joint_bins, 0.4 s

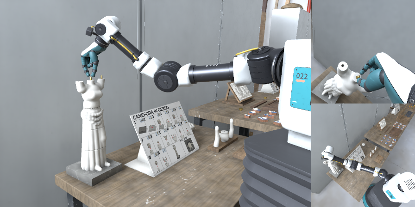R joints 66 55 59 13 -96 20, 426 -733 463, 0 0 -100, 51 -86 0, 5, tips 15 32 124, 17 58 125, 7 45 62, -10 43 56, -22 42 51. Torso joints 358. Base. Camera 731 345 585, -49 -84 -22, -86 50 1

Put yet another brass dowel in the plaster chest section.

128 120 148 122 111 135 34 128 127 128 128 130 128 127 127 135 128 126 135 128 126 133 128 128 128 128
